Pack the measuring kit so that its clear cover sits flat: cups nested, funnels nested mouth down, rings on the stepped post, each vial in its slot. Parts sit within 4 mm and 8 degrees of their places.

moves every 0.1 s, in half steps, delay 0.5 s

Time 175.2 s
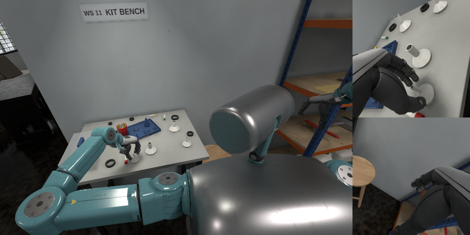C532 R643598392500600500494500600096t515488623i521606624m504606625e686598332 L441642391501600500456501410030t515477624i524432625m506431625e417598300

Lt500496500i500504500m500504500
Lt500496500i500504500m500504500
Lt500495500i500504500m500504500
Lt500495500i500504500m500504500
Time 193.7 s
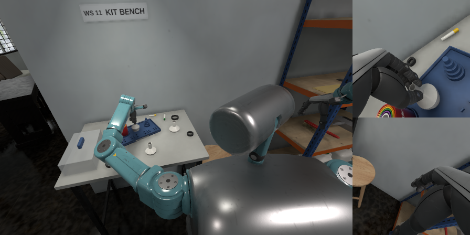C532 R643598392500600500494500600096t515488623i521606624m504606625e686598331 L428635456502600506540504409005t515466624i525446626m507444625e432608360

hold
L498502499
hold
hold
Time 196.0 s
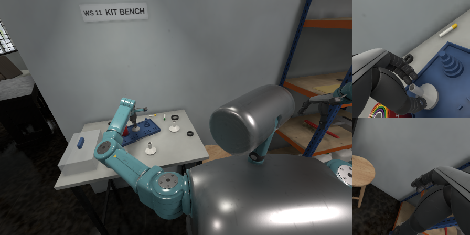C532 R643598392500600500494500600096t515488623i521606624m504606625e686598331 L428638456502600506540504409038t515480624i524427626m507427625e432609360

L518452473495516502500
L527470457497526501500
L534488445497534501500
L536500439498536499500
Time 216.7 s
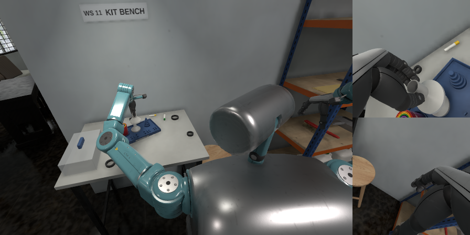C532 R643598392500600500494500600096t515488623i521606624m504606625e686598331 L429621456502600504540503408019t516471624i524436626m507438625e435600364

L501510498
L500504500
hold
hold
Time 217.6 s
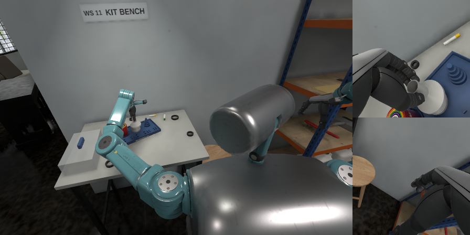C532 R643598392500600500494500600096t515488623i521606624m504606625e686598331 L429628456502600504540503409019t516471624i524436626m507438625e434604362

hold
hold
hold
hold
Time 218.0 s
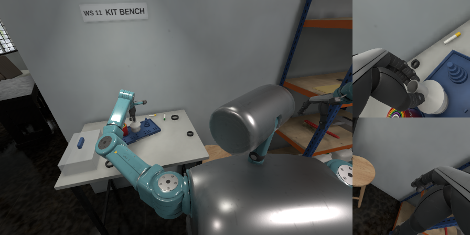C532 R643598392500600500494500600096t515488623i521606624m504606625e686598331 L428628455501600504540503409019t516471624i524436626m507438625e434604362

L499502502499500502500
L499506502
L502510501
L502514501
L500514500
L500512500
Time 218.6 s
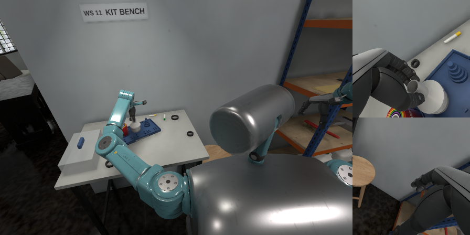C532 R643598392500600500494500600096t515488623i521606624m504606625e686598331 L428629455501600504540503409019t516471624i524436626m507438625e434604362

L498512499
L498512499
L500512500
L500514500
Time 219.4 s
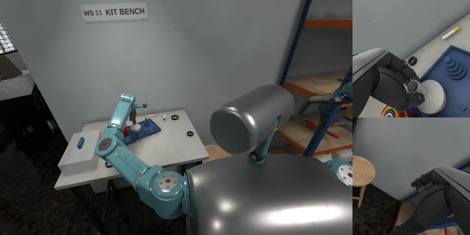C532 R643598392500600500494500600096t515488623i521606624m504606625e686598331 L428634456500600503540503409019t516471624i524436626m507438625e433606362

hold
hold
hold
L501502498
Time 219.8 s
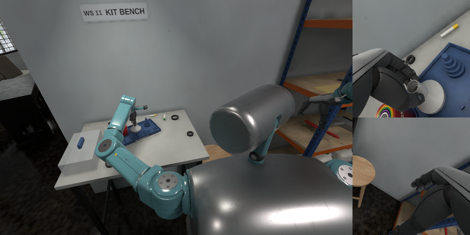C532 R643598392500600500494500600096t515488623i521606624m504606625e686598331 L428636455500600503540503409019t516471624i524436626m507438625e433608361

hold
Lt501495499
Lt500498500i500501500m500501500
Lt500501500i500499500m500499500
Lt500501500i500498500m500498500
Lt500502500i500498500m500498500
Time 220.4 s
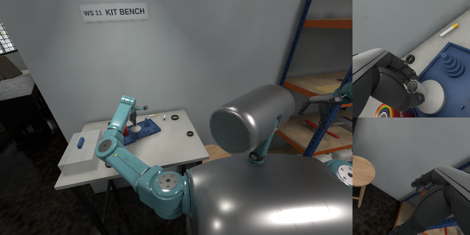C532 R643598392500600500494500600096t515488623i521606624m504606625e686598331 L428636455500600503540503409019t516471624i524436626m507438625e433608361

Lt500502500i500497500m500497500
Lt500505500i500494500m500493500
Lt500510500i500490500m500488500
Lt500513500i500487500m500486500
Lt500509500
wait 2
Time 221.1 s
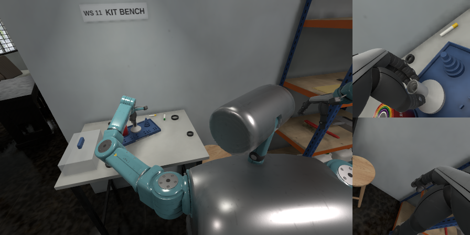C532 R643598392500600500494500600096t515488623i521606624m504606625e686598331 L428637455500600503540503409027t516475625i524432626m507433626e433608361

Li500500499
hold
hold
hold
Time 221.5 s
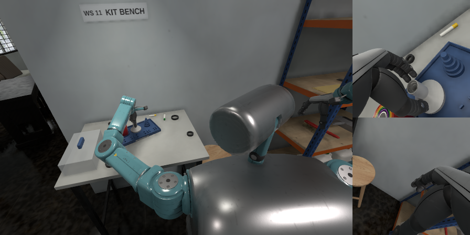C532 R643598392500600500494500600096t515488623i521606624m504606625e686598331 L428637455500600503540503409052t516487625i524419626m507419626e433608361

L499488502498500499500
L501474503
L504460502498500499500e507474509
L507452503497502501500t500502500i500497501m500498500
L527456513497510501500t500508500i500492501m500492500
L550472525497518501500t500512500i500489500m500489500
L567486537498522499500
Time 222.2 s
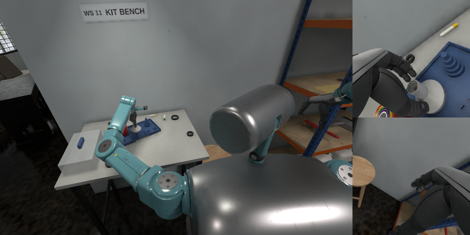C532 R643598392500600500494500600096t515488623i521606624m504606625e686598331 L428635456501600503540502409052t515487625i524420625m507419626e433607362

L572494541500522500500
L566496538502520501500
L555498529500518500500
L537500520500514500500
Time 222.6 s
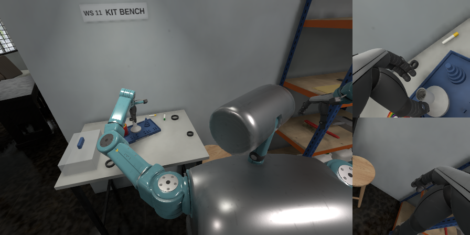C532 R643598391500600500494500600096t515488623i521606624m504606625e686598331 L432626457501600501536501407062t515491625i524414626m507414626e437601366

L523500512500508500500
L511500505500504500500
L504500502
hold
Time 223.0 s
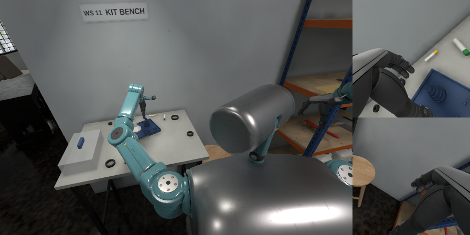C532 R643598392500600500494500600096t515488623i521606624m504606625e686598331 L446625465501600501521501402076t515499625i524408625m507408626e446600374

hold
hold
L502500496 B502501500
L502500494 B503501500
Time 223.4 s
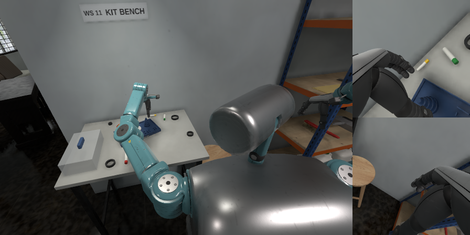C532 R643598392500600500494500600096t515488623i521606624m504606625e686598331 L451625467501600500515500401076t515499625i524408625m507408626e448600375

L501502492 B504501500
L503500488 B506501500
L502498484 B507502500
L504500484 B508502500
L506500481 B510502500
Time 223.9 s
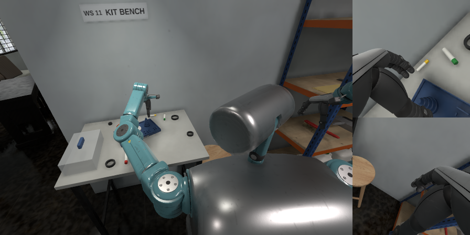C532 R642598392500600500494500600096t515488623i521606624m504606625e686598332 L451625468500600500515500401076t515499625i524408625m507408626e447600375

L507500477 B511502500
L507502477e476500479 B512503500
L507500473 B513503500
L507500473 B513503499
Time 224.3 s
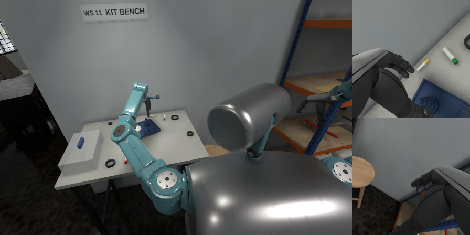C532 R641598395500600500494500600096t515488623i521606624m504606625e685598335 L451625467500600500515500401076t515499625i524408625m507408626e443601376

L508500471 B514503499
L509500469 B515503500
L507502468 B515503500
L509500469 B515504500
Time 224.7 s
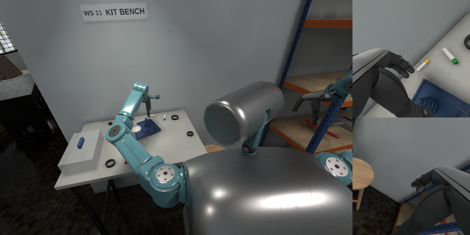C532 R640598400500600500494500600096t515488623i521606624m504606625e683598340 L451625468500600501515501401076t515499625i524408625m507408626e437602377

L511498468 B516504500
L509500467 B516503500
L509502467 B516503500
L509498467 B515503500
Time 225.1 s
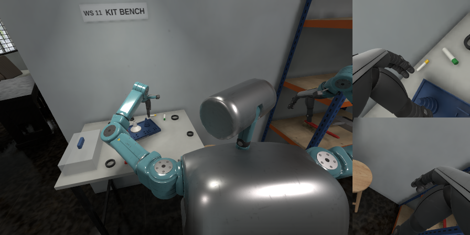C532 R638598407500600500494500600096t515488623i521606624m504606625e681598347 L451625468500600500515500401076t515499625i524408625m507408626e431603380

L507500468 B515504500
L508500471 B515504500
L510500472 B514503499
L510500472 B513503499
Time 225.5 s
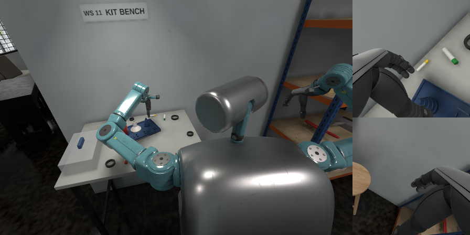C532 R636598414500600500494500600096t515488623i521606624m504606625e679598354 L451625468500600501515501401076t515499625i524408625m507408626e425604382

L509500473 B513503500
L506500476 B512502500
L506500481 B510502500
L506498481 B509502500
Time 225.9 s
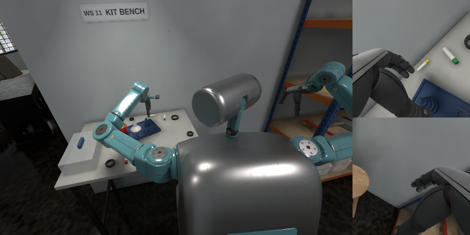C532 R634598420500600500494500600096t515488623i521606624m504606625e678598360 L451625468500600501515501401076t515499625i524408625m507408626e420605385

L503500482 B508502500
L504502486 B507502500
L503500488 B506501500
L502498490 B504501500
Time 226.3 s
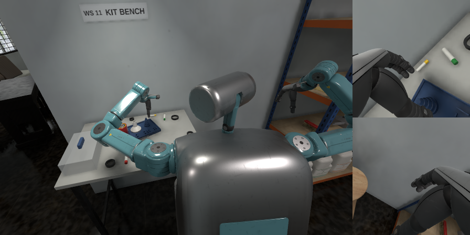C532 R633598425500600500495500600096t515488623i521606624m504606625e676598365 L451625468500600500515500401076t515499625i524408625m507408626e417605387

B502500500
L501500498
hold
hold
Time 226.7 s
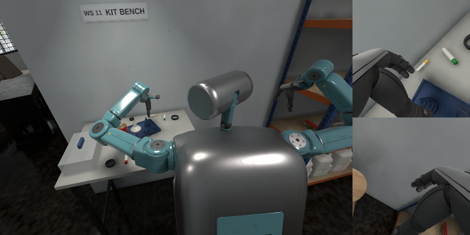C532 R632598428500600500495500600096t515488623i521606624m504606625e675598368 L451625468500600500515500401076t515499625i524408625m507408626e415605388

L500500500
hold
hold
L508500506
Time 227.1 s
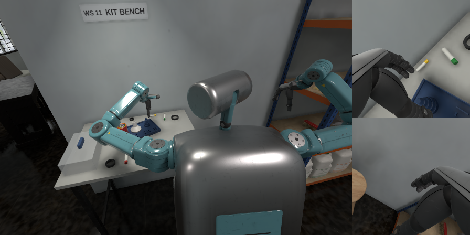C532 R632598429500600500495500600096t515488623i521606624m504606625e675598369 L451625467501600500515500401076t515499625i524408625m507408626e415605389

L520502510500502500500
L532504518500504500500
L541506526500506500500
L557510535500506500500
L571512538500508500500
L577514543500510500500
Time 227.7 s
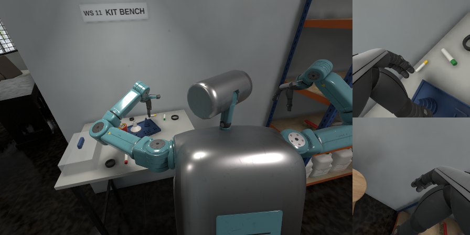C532 R632598429500600500495500600096t515488623i521606624m504606625e675598369 L453625468501600500514500401076t515499625i524408625m507408626e416605390

L580516548500510500500
L581518549502510501500
L581518545502510501500e556498547
L571520538502508501500
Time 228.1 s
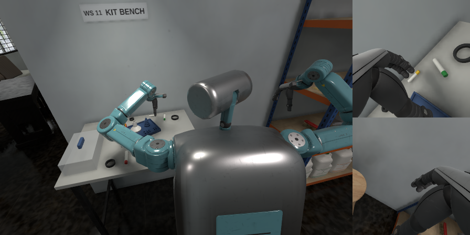C532 R632598429500600500495500600096t515488623i521606624m504606625e675598369 L465627475501600500510500400076t515499625i524408625m507408626e422606400

L558526533501506498500
L540538523501504498500
L524542514
L512540507502502501500
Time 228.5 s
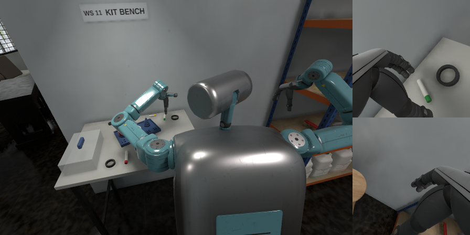C532 R632598429500600500495500600096t515488623i521606624m504606625e675598369 L482630485500600500502500400076t515499625i524408625m507408626e435607411

L505538504
L501530503
L500522500
hold
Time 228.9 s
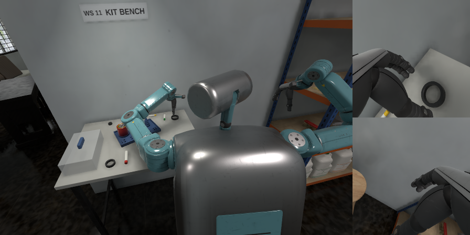C532 R632598429500600500495500600096t515488623i521606624m504606625e675598369 L491637491501600500499500400076t515499625i524408625m507408626e442610416

L498504499
hold
L500500500
hold
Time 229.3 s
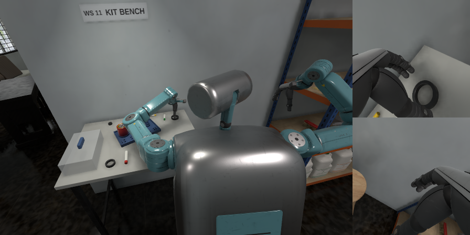C532 R632598429500600500495500600096t515488623i521606624m504606625e675598369 L492644491500600500498500400076t515499625i524408625m507408626e442613415

hold
hold
L503500499
hold
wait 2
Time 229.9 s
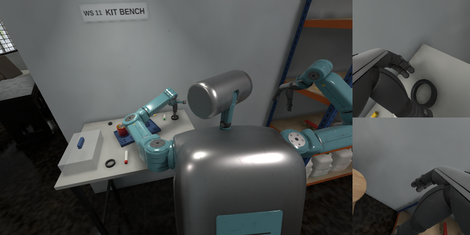C532 R632598429500600500495500600096t515488623i521606624m504606625e675598369 L492644491500600500498500400076t515499625i524408625m507408626e442613415

L500504500t500496500i500504500m500504500
L500508500i500503500m500502499
L498512499t500499500
L498514499t500499500i500502500m500501500
L498514499t500495500i500504500m500503500
L500512500t500499500i500501500m500501500
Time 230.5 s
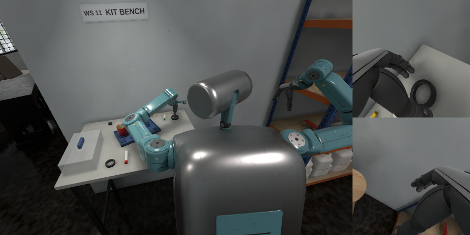C532 R632598429500600500495500600096t515488623i521606624m504606625e675598369 L492645491500600500498500400075t515499625i524409625m507409626e442614415

L500510500t499499500i500499500
L500508500
L498506499
hold
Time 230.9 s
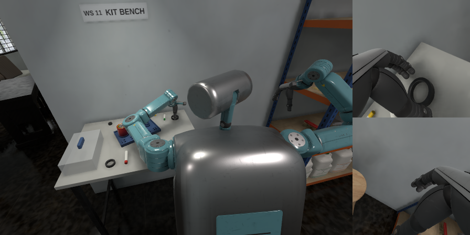C532 R632598429500600500495500600096t515488623i521606624m504606625e675598369 L492647491500600500498500400068t516495625i524413625m507412625e441615415

L500500500
hold
hold
L500502500
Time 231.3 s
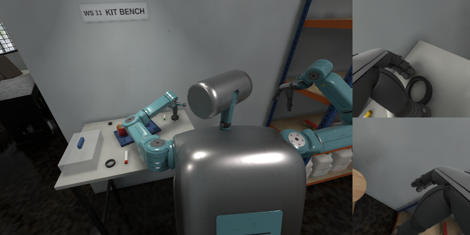C532 R632598429500600500495500600096t515488623i521606624m504606625e675598369 L492649491500600500498500400067t515494625i524412625m507412625e441616415

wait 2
Lt500498500i500503500m500503500
Lt500496500i500506500m500505500
Lm500505500
Lt500496500i500505500m500505500
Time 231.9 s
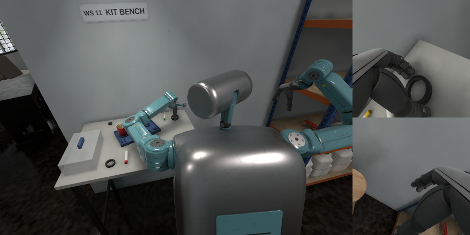C532 R632598429500600500495500600096t515488623i521606624m504606625e675598369 L492649491500600500498500400067t515494625i524412625m507412625e441616415

Lt500496500i500505500m500505500
Lt500496500i500505500m500505500
Lt500496500i500505500m500505500
Lt500496500i500505500m500505500
Lt500500499i499500500m499500500
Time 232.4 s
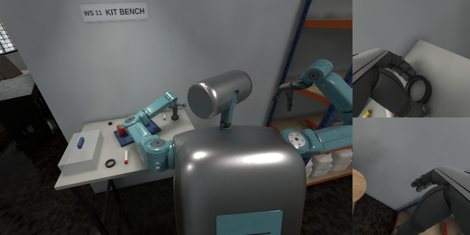C532 R632598429500600500495500600096t515488623i521606624m504606625e675598369 L492649491500600500498500400058t515490625i524418625m507417625e441616415

Lt500495500i500501500m500501500
Lt501491499i500503499m500502499
hold
Lt500492499i499505499m500505499
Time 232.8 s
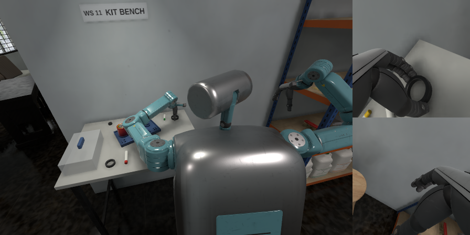C532 R632598429500600500495500600096t515488623i521606624m504606625e675598369 L492649491500600500498500400050t515488625i524423625m507422625e441616415

Li499505500
L500492500
L500482500
L500472500
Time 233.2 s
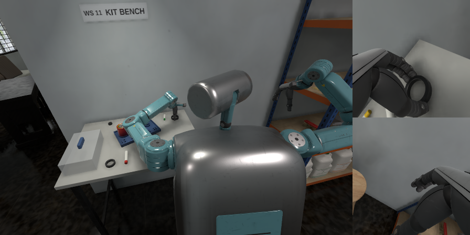C532 R632598429500600500495500600096t515488623i521606624m504606625e675598369 L492649491500600500498500400049t515487624i524423625m506422625e441616415

L500470500e498478504
L500468500
L498470499
L501468498
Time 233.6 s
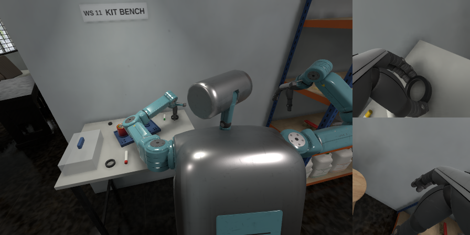C532 R632598429500600500495500600096t515488623i521606624m504606625e675598369 L492648491500600500498500400049t515487624i524423625m506423625e441615415

L500468500
L496464498
L491460496498498499500
L480460492500494500500
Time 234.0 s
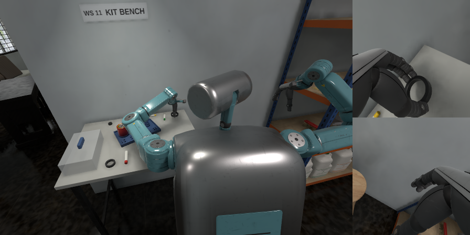C532 R632598429500600500495500600096t515488623i521606624m504606625e675598369 L492641491500600500498500400049t515487624i524423625m506423625e441611415

L469466485500490500500
L452480476500484500500
L436490467500478500500
L424498460500476500500
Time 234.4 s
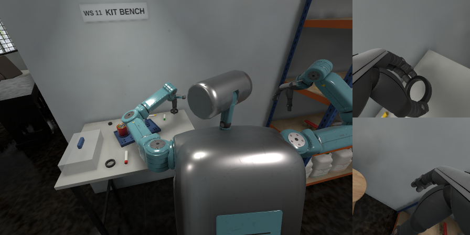C532 R632598429500600500495500600096t515488623i521606624m504606625e675598369 L491633490501600500499500400049t515487624i524423625m506423625e441608416

L417502455498474499500e446498454
L414502456498472499500
L414500456500472500500
L418500457499472502500
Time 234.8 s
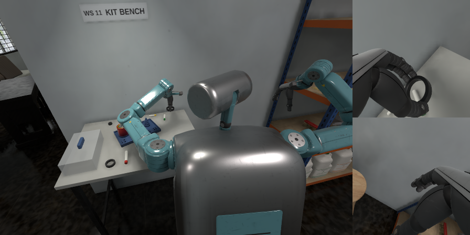C532 R632598429500600500495500600096t515488623i521606624m504606625e675598369 L481629485501600501510501401049t515487624i524423625m506423625e435606412

L422500459497474501500
L432502465498478499500
L442510472500482500500
L460522481500488500500
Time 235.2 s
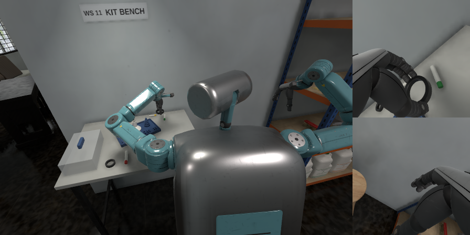C532 R632598429500600500495500600096t515488623i521606624m504606625e675598369 L463629476501600501530501405049t515487624i524423625m506423625e424607401

L477530488500492500500
L492532494
L498526499e496502494
L502524501
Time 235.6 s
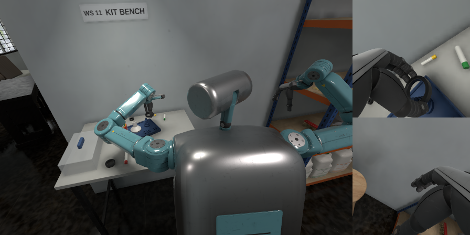C532 R632598429500600500495500600096t515488623i521606624m504606625e675598369 L448630468501600501545500411049t515487624i524423625m506423625e416607392

L499520502
L498520499
L498516499
L500510500
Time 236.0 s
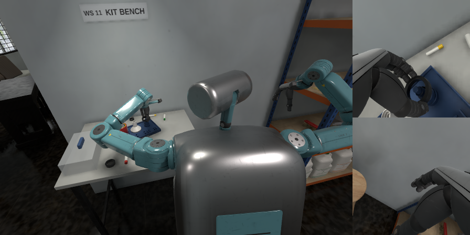C532 R632598429500600500495500600096t515488623i521606624m504606625e675598369 L445636467501600501548500413049t515487624i524423625m506423625e415609388

hold
hold
hold
L497500501
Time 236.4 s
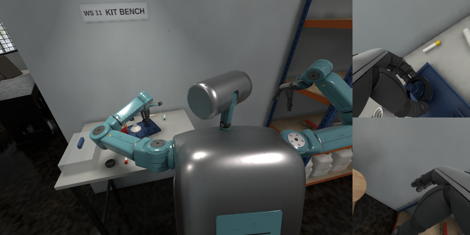C532 R632598429500600500495500600096t515488623i521606624m504606625e675598369 L445640467501600501548500412049t515487624i524423625m506423625e414610387

L497502503
L497506503
L499508502
L500510500
L500510500
L500508500
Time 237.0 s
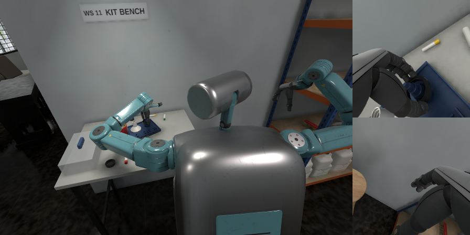C532 R632598429500600500495500600096t515488623i521606624m504606625e675598369 L445640467501600501548500412049t515487624i524423625m506423625e414610387

L501506498
L501504498
hold
hold
